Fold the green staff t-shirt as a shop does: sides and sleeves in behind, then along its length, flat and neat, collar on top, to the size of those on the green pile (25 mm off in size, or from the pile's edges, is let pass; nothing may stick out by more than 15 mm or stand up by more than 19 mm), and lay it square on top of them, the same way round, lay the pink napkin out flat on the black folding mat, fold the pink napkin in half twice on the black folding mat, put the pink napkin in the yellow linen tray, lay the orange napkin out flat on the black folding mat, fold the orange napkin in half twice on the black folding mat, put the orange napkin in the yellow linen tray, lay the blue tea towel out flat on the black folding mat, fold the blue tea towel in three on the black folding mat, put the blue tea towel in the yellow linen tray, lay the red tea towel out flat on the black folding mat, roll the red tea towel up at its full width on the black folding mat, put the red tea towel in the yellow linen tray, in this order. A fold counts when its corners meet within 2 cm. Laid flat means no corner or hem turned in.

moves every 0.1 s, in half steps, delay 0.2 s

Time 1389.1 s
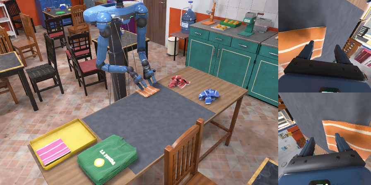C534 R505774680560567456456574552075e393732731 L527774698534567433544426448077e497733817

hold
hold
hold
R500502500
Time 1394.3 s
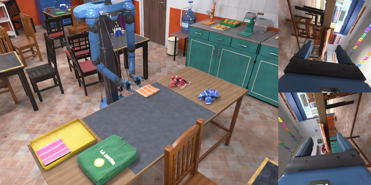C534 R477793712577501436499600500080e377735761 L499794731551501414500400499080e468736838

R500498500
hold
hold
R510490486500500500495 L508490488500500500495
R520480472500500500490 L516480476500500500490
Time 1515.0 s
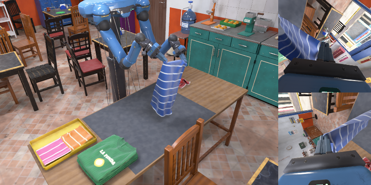C534 R541652574574557464448582525002e466682632 L584675615535553423563426477002e530697711

R504524490502480500500 L522458494512510482500
R504524492502480500500 L520462496512508482500
R504520492500482500500 L516466496512508482500
R502514496500482502500 L512474496512510484500
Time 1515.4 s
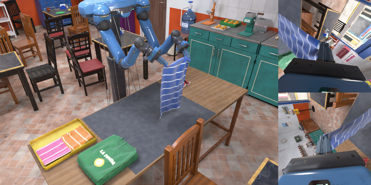C534 R542658572578558476445581517002e463682629 L589666613536556426551421466002e536691705

R502510500500482502500 L508482498512510484500
hold
R500500500500496500500 L502498502
hold
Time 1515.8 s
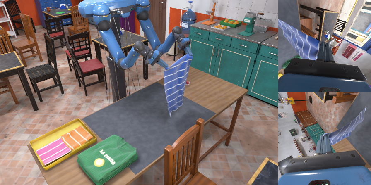C534 R543661571580559487442581510002e462681627 L591661613538558428539419456002e539686700

R498498502
hold
hold
hold
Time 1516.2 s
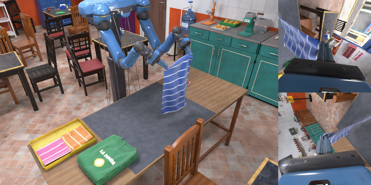C534 R543661571580559488442581510002e461680626 L592661613539558428539419456002e539686700

hold
hold
hold
hold
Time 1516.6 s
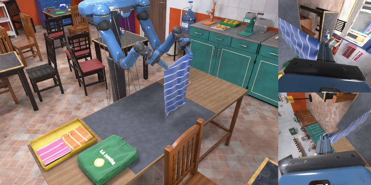C534 R543661571580559488442581510002e461680626 L592661613539558428539419456002e539686700

hold
hold
hold
hold
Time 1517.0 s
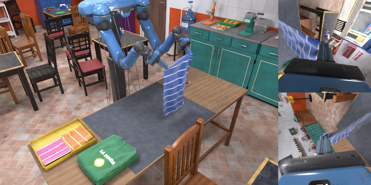C534 R543661571580559488442581510002e461680626 L592661613539558428539419456002e539686700

hold
hold
hold
hold
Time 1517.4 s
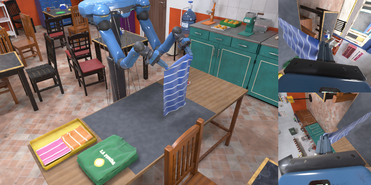C534 R543661571580559488442581510002e461680626 L592661613539558428539419456002e539686700

hold
hold
hold
hold
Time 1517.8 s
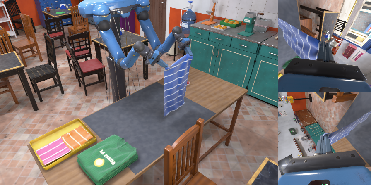C534 R543661571580559488442581510002e461680626 L592661613539558428539419456002e539686700

hold
hold
hold
hold
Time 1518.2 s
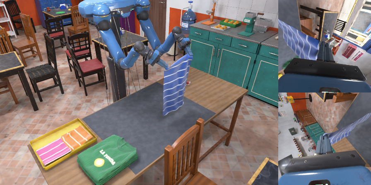C534 R543661571580559488442581510002e461680626 L592661613539558428539419456002e539686700

hold
hold
hold
hold
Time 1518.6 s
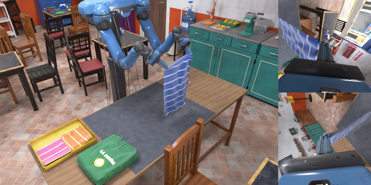C534 R543661571580559488442581510002e461680626 L592661613539558428539419456002e539686700

hold
hold
hold
hold
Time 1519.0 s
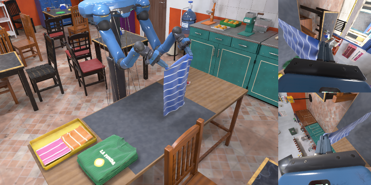C534 R543661571580559488442581510002e461680626 L592661613539558428539419456002e539686700

R510500488498500494500 L510500488496500496500
R522502474498500490500 L524500474492500492500
R535506459498502488500 L539506461492500490500
R543510447498502488500 L549512451490500492500
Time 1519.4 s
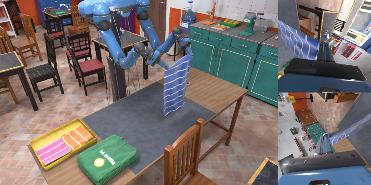C534 R544661569582556487444583509002e461680626 L593661611540556427537418457002e539686700

R545512445496500488500 L549514449490500492500
R541514449496500488500 L543516451490500492500
R533520459498502490500 L535520461492500494500
R527526468498502494500 L528522470494500494500
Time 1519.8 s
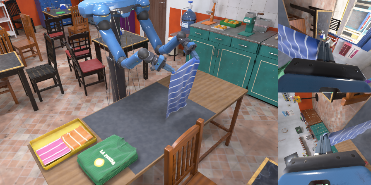C534 R554664558586549487452587508002e463676623 L603664600543548424532413463002e541683698

R520532476498502494500 L522530478496500496500
R512538484 L514538486496500498500
R498546502 L500548504
R484550520500500502500 L484552522502500502500
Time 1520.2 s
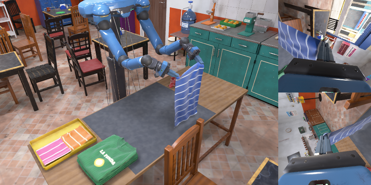C534 R559670551588545486456589508002e465672621 L609670593544544422529411466002e542681697

R471540532500500506500 L473538532504500502500
R467524535500500508500 L467522535504500504500
R465516537502500508500 L465514537506500506500
R465514539502500508500 L465512537506500504500
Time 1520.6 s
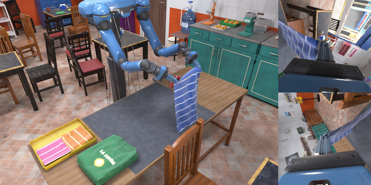C534 R556680555587547486454588508002e462679625 L605680598543546422530412465002e539687702

R467514539500500508500 L467514537506500504500
R467518541502500508500 L465516539506500506500
R463526545502498508500 L461524545506500506500
R457534549502498508500 L457534551508500506500
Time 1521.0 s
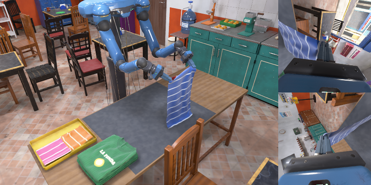C534 R548683564584552486449585509002e458686631 L597683606542551425534414461002e535693707

R455538551502500508500 L455540553508500506500
R455540551502500510500 L455542551506500506500
R463536541502500510500 L465536539506502506500
R476528530502500510500 L476526528508502506500
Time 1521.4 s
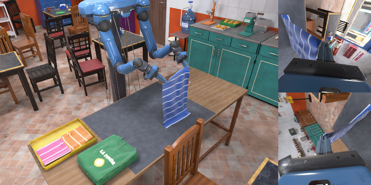C534 R539691575581557487444582510002e452694639 L588691617539556428538418457002e528699715

R490516514 L490514514
hold
R500500498 L502500498
hold
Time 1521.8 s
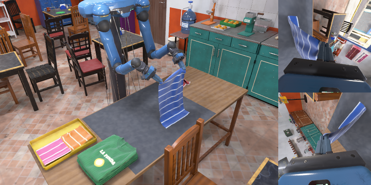C534 R535696580578562487439579511002e448699645 L584696623537560429540421453002e525703721

hold
R498498502
L498498502
R498498502
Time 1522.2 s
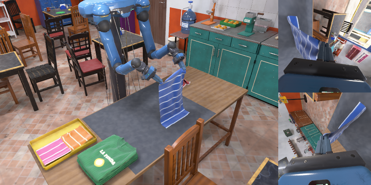C534 R535696580578562488439579511002e449699645 L584696622537560429540421453002e525703720

hold
L500498500
hold
hold
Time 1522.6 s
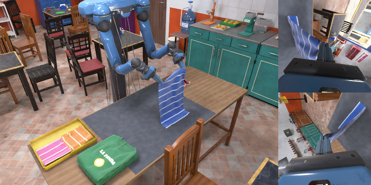C534 R535696581578562487439579511002e448699645 L584696622537560429540421453002e525703721

hold
hold
hold
hold
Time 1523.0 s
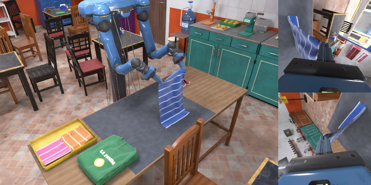C534 R534696581578562487439579511002e448699645 L584696622537560429540421453002e525703720

hold
hold
hold
hold
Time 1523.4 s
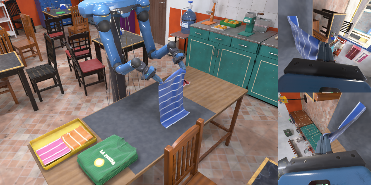C534 R535696580578562488439579511002e448699645 L584696622537560429540421453002e525703720

hold
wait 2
R494508506500498504500 L494508508502500502500
R486516514500496506500 L488516518504500504500
R474528526500496506500 L480528528506500504500
